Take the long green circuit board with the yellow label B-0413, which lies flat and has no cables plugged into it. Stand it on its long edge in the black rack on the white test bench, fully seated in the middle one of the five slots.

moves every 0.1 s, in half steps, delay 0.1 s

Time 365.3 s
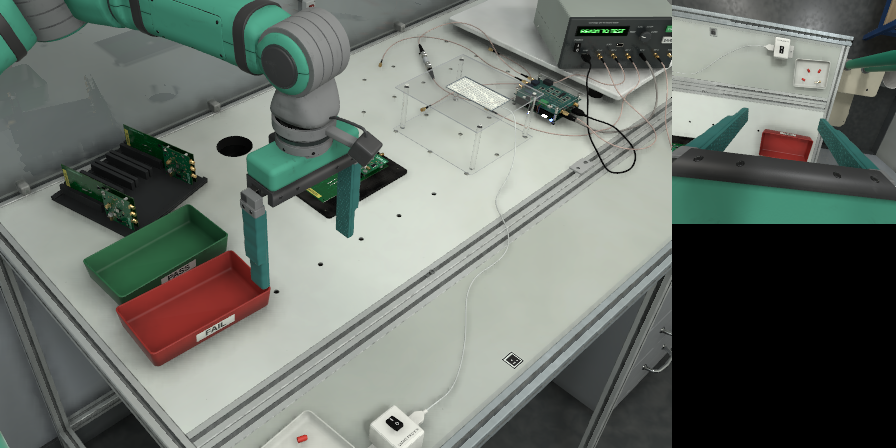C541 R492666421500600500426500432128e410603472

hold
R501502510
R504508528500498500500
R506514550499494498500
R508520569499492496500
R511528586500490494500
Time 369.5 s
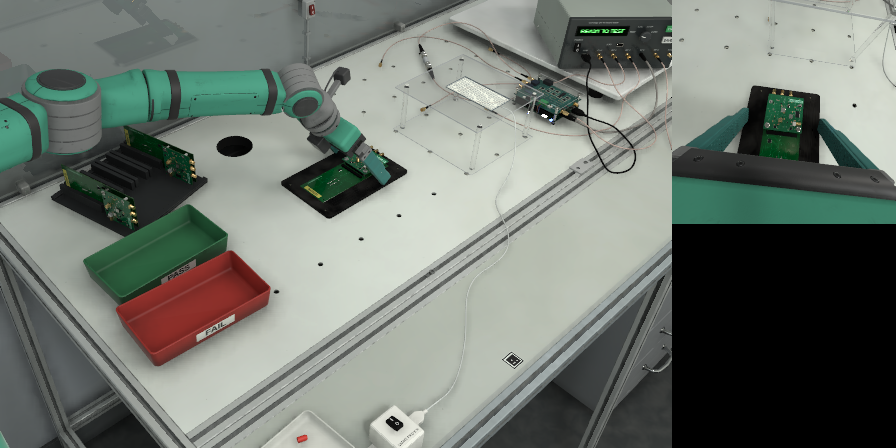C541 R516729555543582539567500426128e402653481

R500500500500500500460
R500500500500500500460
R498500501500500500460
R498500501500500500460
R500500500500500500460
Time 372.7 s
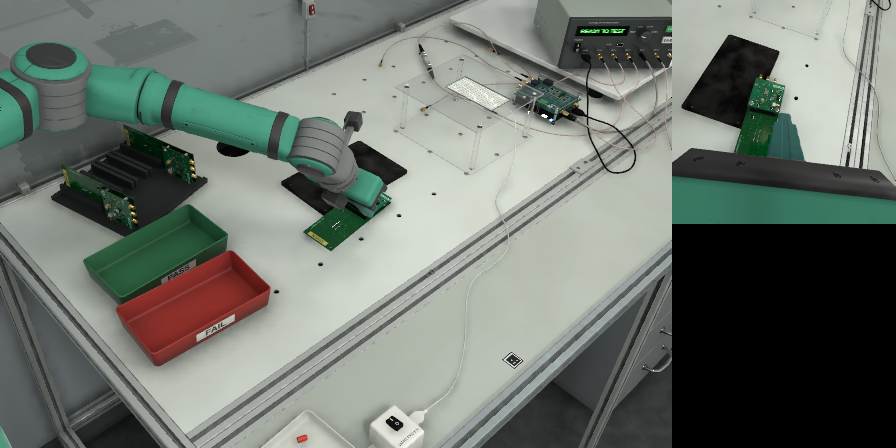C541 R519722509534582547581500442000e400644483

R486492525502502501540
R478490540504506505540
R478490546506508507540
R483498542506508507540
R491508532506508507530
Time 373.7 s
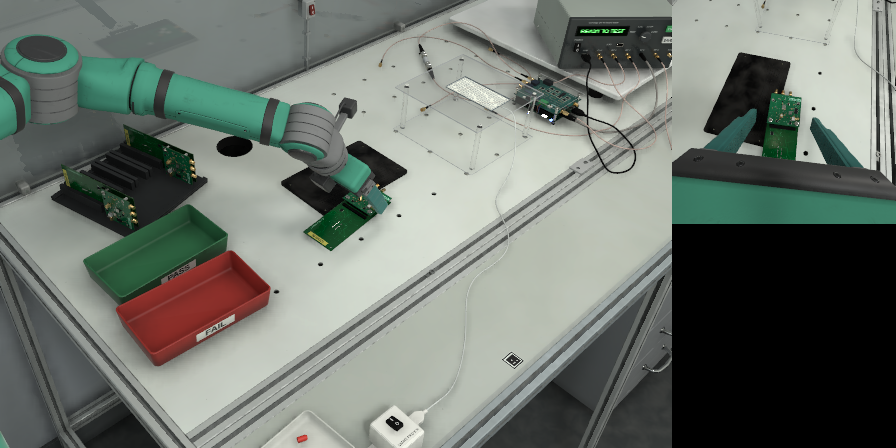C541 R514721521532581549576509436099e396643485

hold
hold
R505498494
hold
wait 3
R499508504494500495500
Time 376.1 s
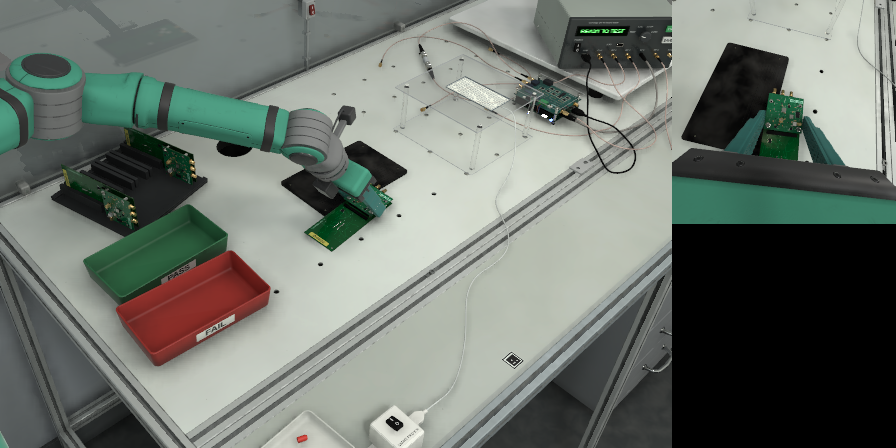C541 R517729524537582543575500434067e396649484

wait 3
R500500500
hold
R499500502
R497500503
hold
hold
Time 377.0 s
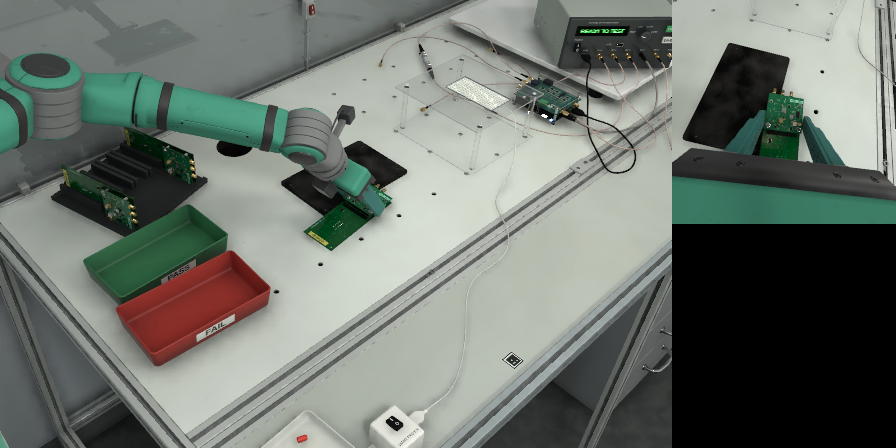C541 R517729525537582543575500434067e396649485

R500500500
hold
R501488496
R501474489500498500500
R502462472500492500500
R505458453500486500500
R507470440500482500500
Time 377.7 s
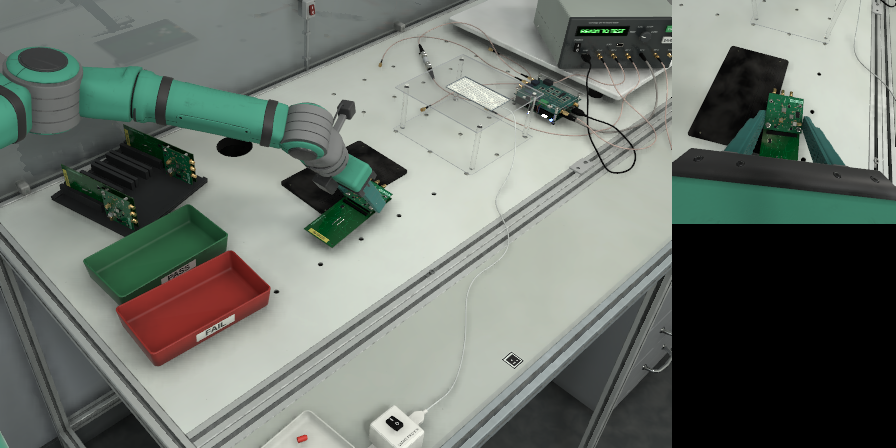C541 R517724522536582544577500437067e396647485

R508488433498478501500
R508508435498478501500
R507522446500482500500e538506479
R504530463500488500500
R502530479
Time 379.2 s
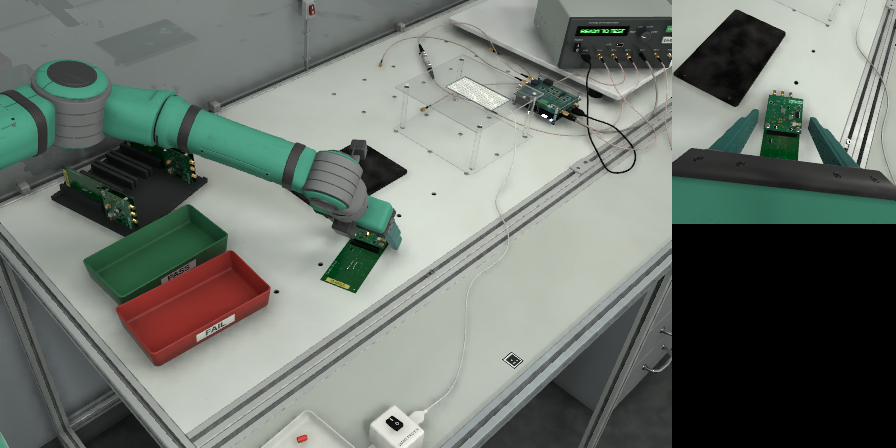C541 R519729502526582551589500454091e407649479

R500498500500500500503
R500488500
R498474501500500500503
R499464502501508498500
R499460504503520495503
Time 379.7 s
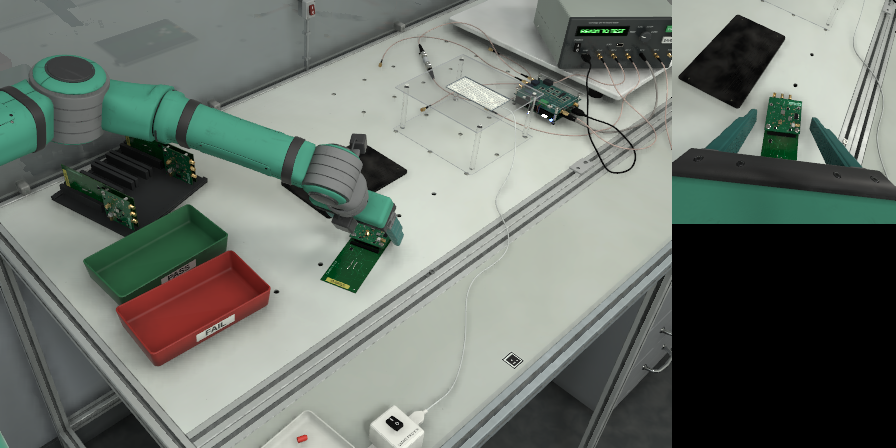C541 R519725502527582550588500453097e407647479

R500464506502534491500
R501472504503544489503
R499482502504552486500
R499488502504556486503
R498494507502556487500e424500526
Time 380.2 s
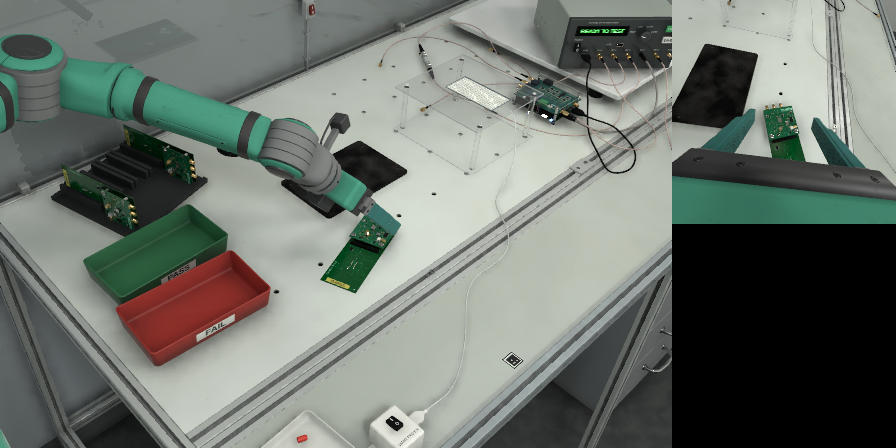C541 R519718503552577538564495423106e390644488

R501498502502556487503e437496520
R501498502502550487500e450494515
R501498502502544487500e469484509
R499500504501540489503e481480506
R498500507502536491500e485502504
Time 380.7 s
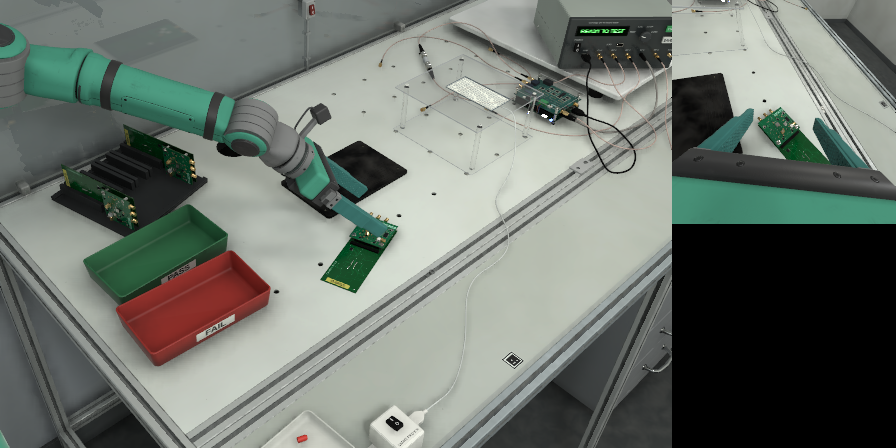C541 R519717504572569510521493402112e375642493

R500500508502532491500e482542501
R499502504502530491500e478584496
R501502502504534491503e483612486
R501504504503540489500e503616474
R499508504503542489500e523590470
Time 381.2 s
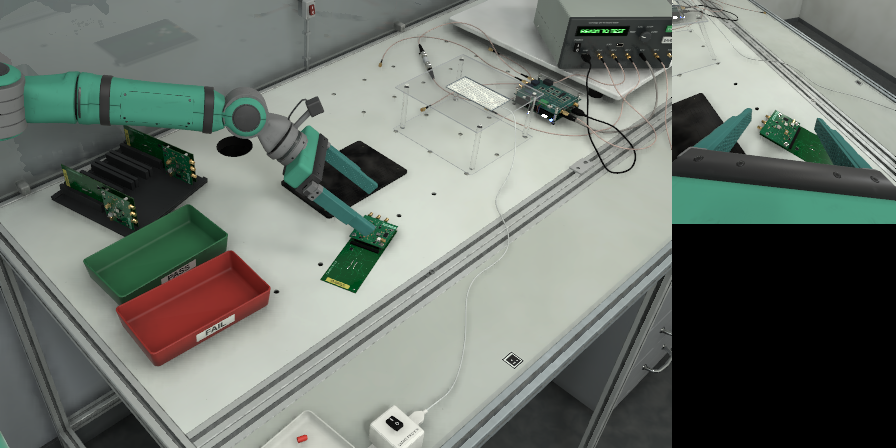C541 R519717505577563487488495401115e371657492

R499508502503540489500
R501506502504534491500
R501506502504528493500
R501506502503520495500
R499504502501510498500
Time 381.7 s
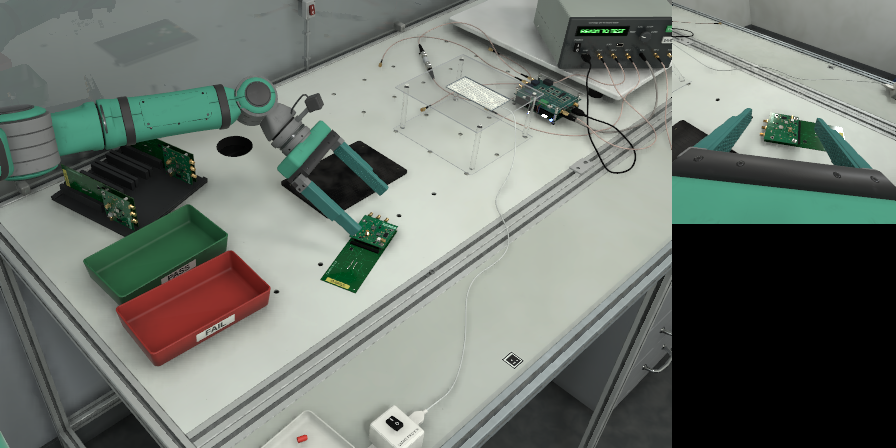C541 R519719506574557464456499410115e381671485

R500502500
R500500500
hold
R500502500
R505516496500498500500
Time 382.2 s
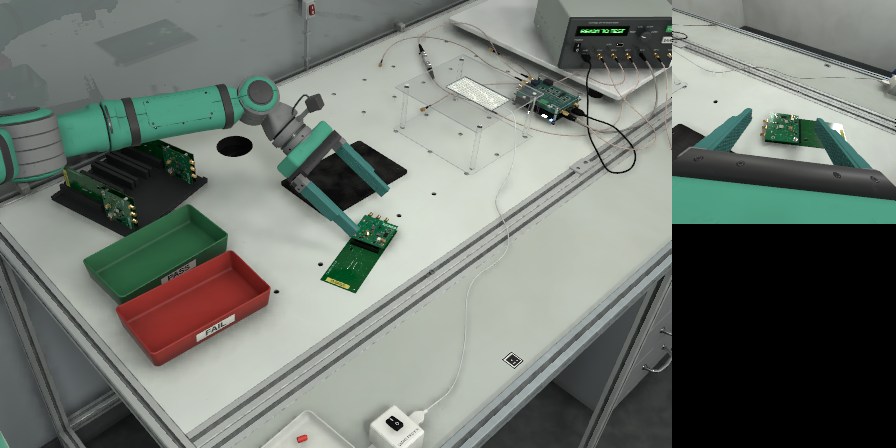C541 R519720506573556462454500411115e383671484

R512530492
R514536492
R514534492
R511528495
R509520495
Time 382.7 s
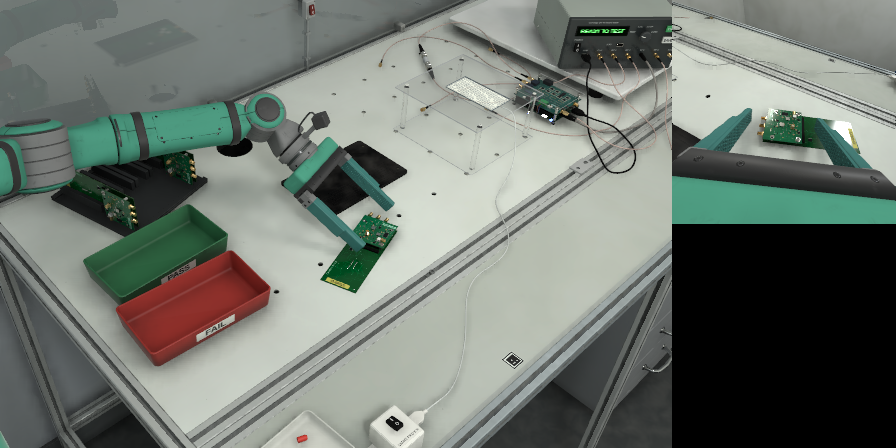C541 R522728504574556462454500411115e387674482

hold
hold
R499500502502500499460
R500500500500500500460
R500500500500500500460
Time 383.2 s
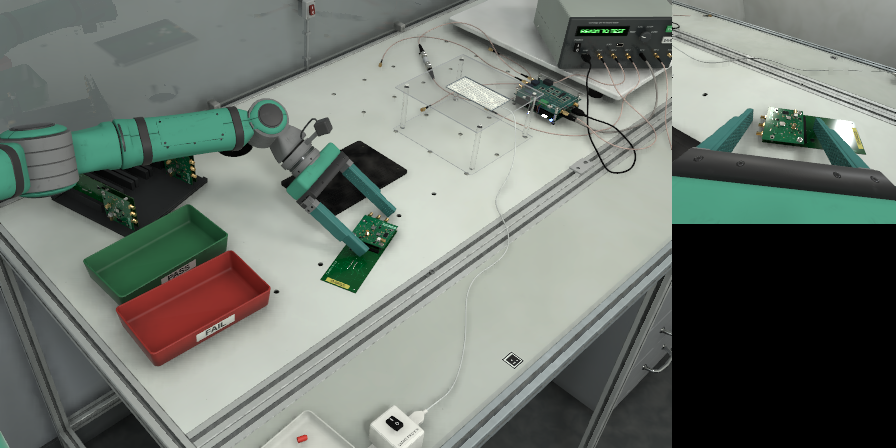C541 R523730504574556463454501411095e389675481

R500500500500500500460
R500500500500500500490
R500500500500500500490
R500500500500500500490
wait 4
R497484503
R496466507
R492448515507504502500
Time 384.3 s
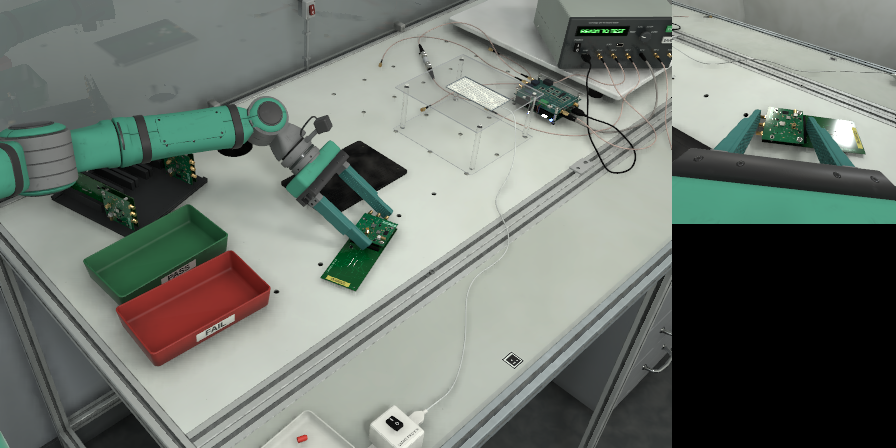C541 R523728504574556463455500411083e388675481

R487436520514512506500
R481428528526522511500
R478426533535530513500
R476430538542536515500
R474436541546536516500
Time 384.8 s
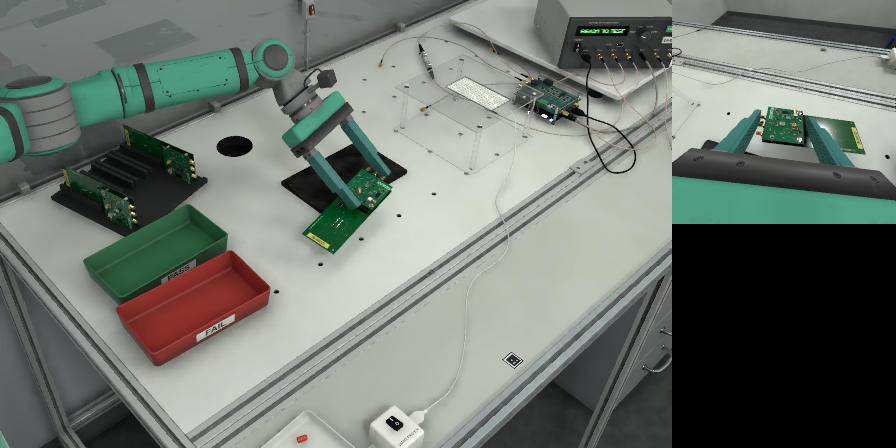C541 R518710512562570465438516423083e391658485

R474442539546536516500
R472448539546536516500
R476452538548536513500
R474456541550536513500
R472460541548536513500
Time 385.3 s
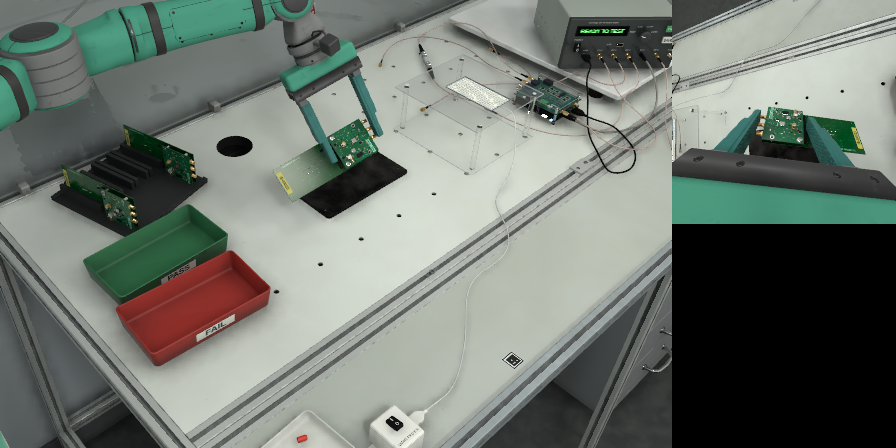C541 R511695523541590483414532461083e399637484

R473462543547536511500
R473466543548536509500
R474470545548536509500
R472472548548534507500
R472476546548534507500
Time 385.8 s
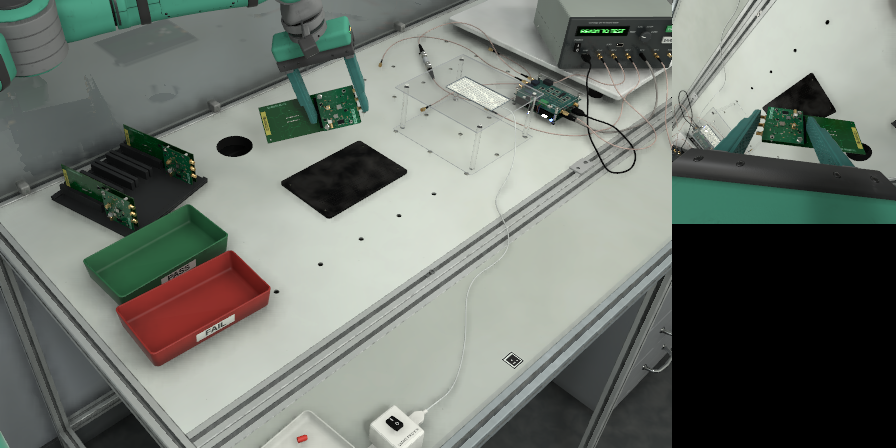C541 R503685535531594515405530509083e393624486

R470482548545536506500
R472490548543534504500
R474496545538528503500
R478504538534524503500
R480510533525520501500
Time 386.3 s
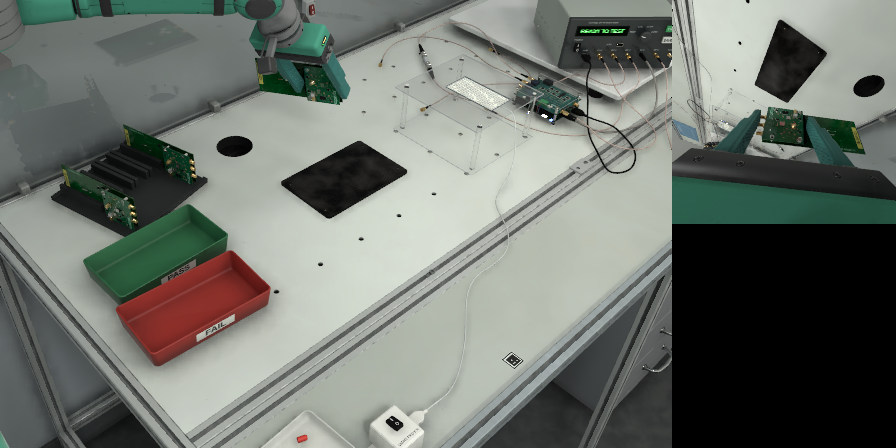C541 R496682548535584542413513547083e379618491

R483514528517514501500
R492510515509506502500
hold
hold
R498498501
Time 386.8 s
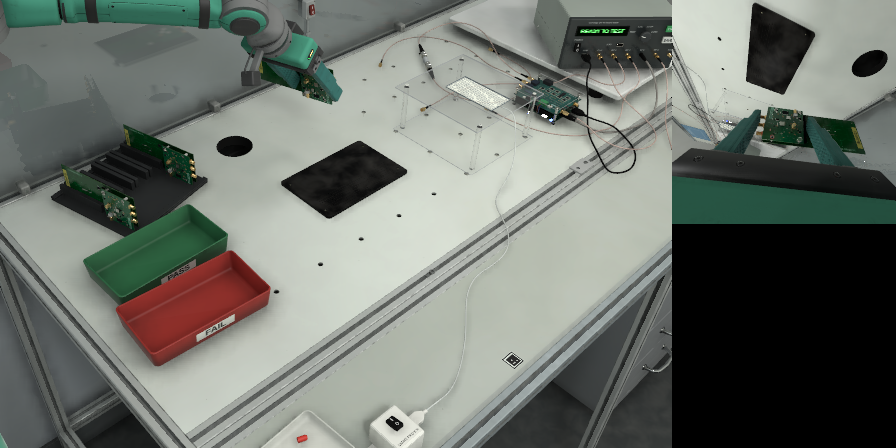C541 R493685552538579548417506556083e373619492

hold
hold
R497500503
R495498504
hold
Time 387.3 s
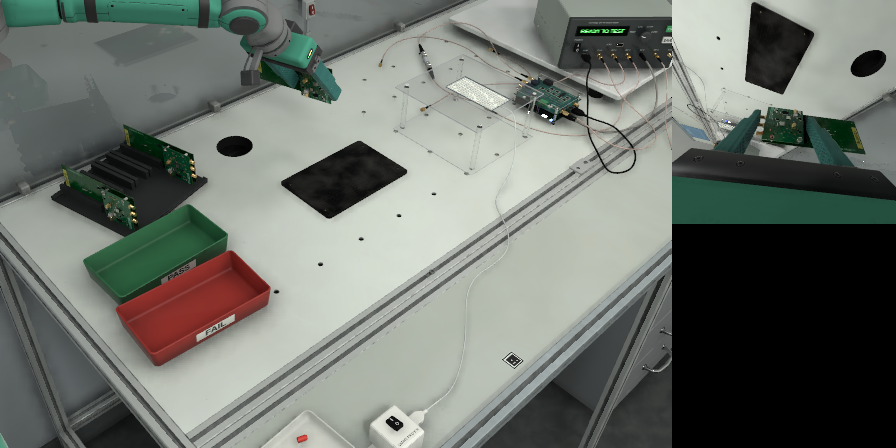C541 R492685553538579548417507555083e373619492

R501498498
hold
hold
R500500500e495516504
Re492546509
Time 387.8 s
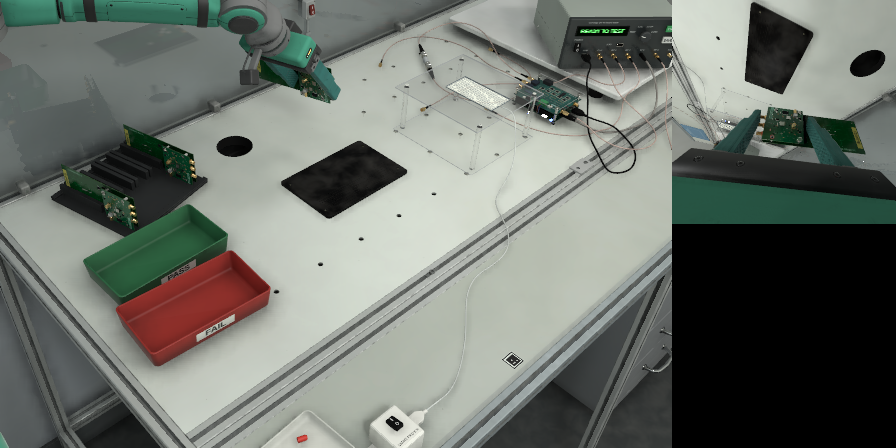C541 R492684553538579548417507556083e372619492

R500500500502500499500e492566509
Re495572506
Re501572502
Re506572498
Re509570495
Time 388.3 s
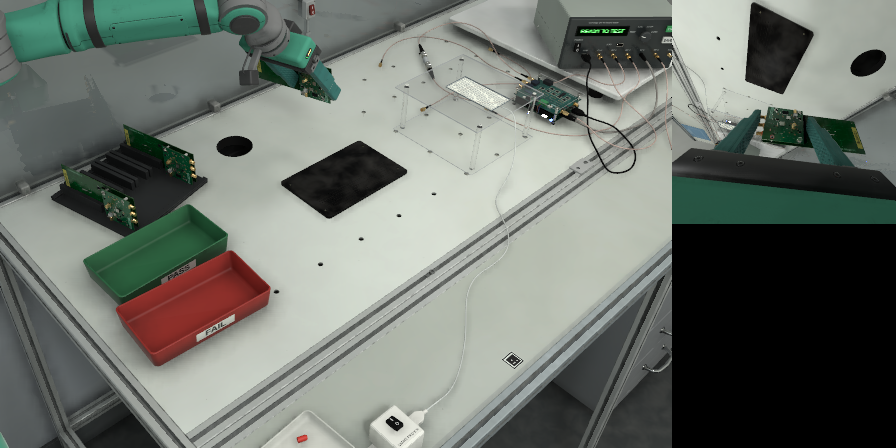C541 R492684553539579548417507556083e371636494

Re514568492
Re518568489
Re521566486
Re524562483
Re527560480
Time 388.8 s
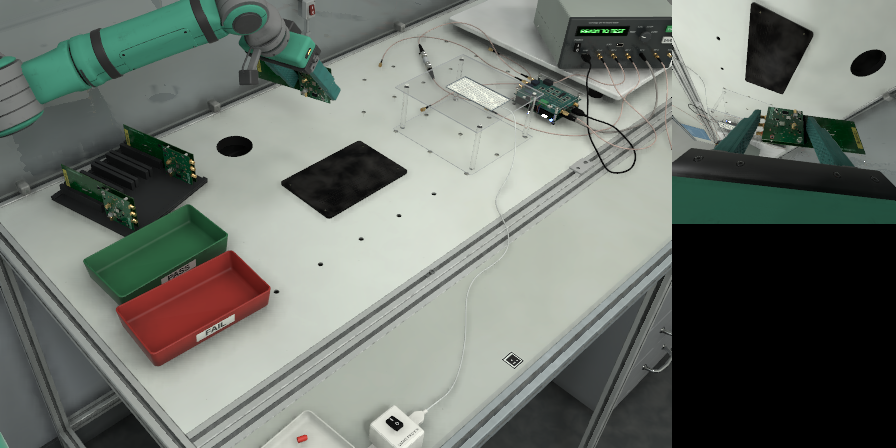C541 R492684553539579548417507556083e376654491

Re529556477
Re532554474
Re535550471
Re532540474
hold
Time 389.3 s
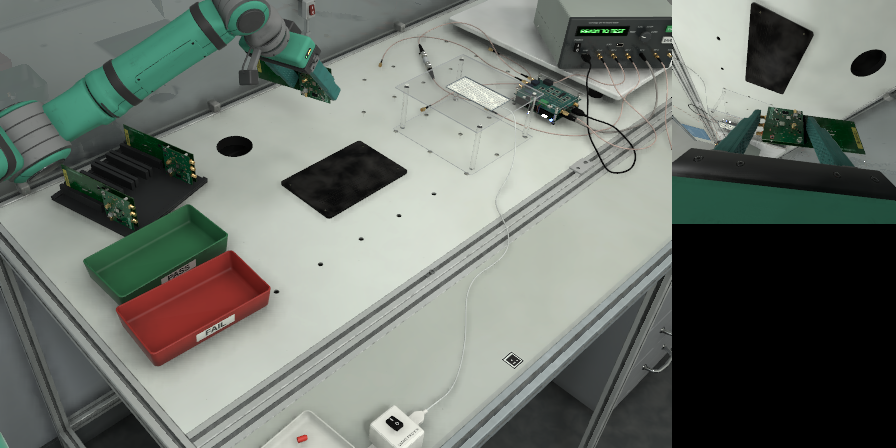C541 R492685553539579548417507556083e384670484

R501498502
hold
hold
R486502496
R468504491e458504514
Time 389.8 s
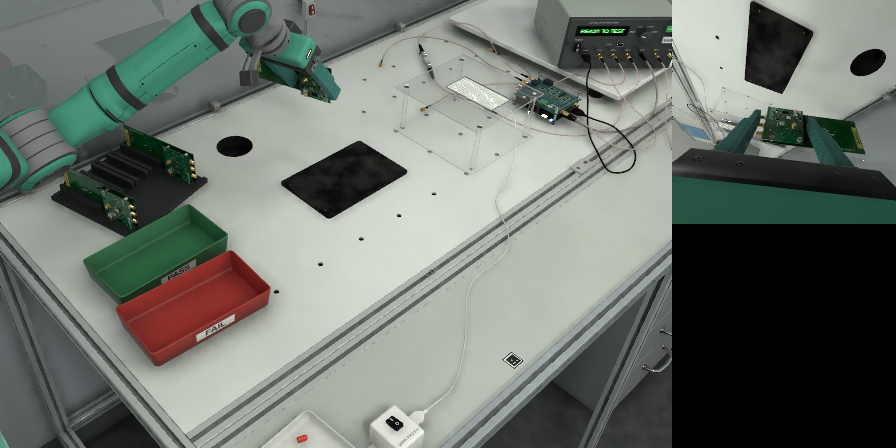C541 R492684553539579548417506556083e386672483

R450508485e430500523
R436510479e414498525
R419516474e406508519
R406520469497500503500e410526505
R401524466497500505500e417540493
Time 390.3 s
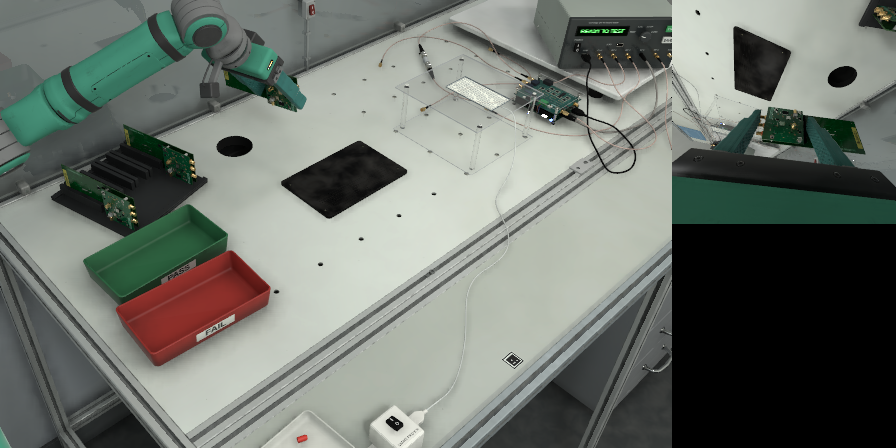C541 R474688548538578549417506555083e366674487

R399524467e417544487
R400524465499500504500e409528489
R399524467497498505500e404514491
R393528469497498505500e408520483
R393532469498498507500
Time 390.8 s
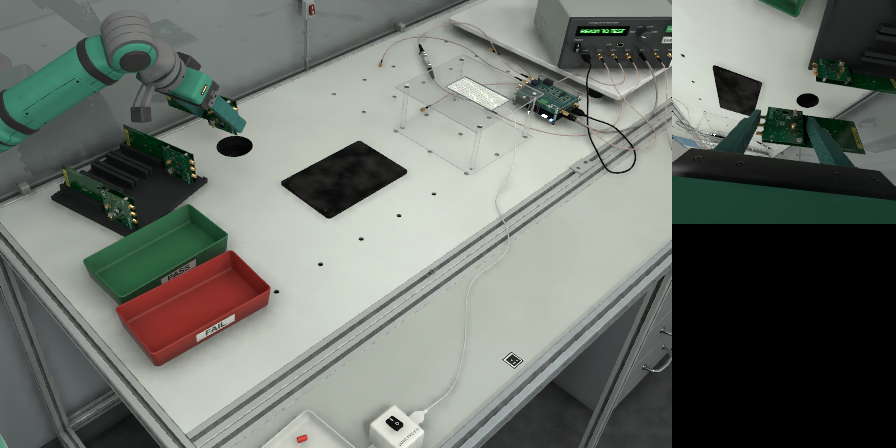C541 R447694538536579549416504555083e342684484

R399534467498498507500e406510477
R405536467498498509500e409504474
R414538469498498509500e428518469
R431540470498498507500
R451540475498498507500e453508476
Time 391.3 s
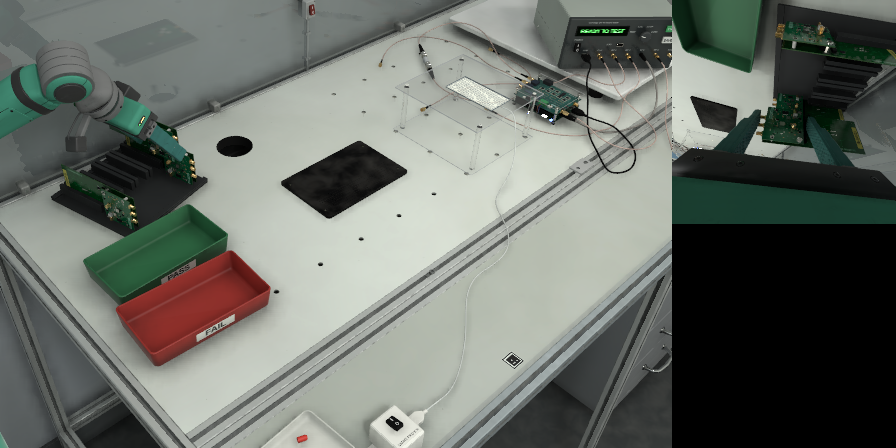C541 R421704529530582550415499553083e317690476

R469540478e459492489
R485534484e475496493
R497524490e494506493
R503512495
R500504500
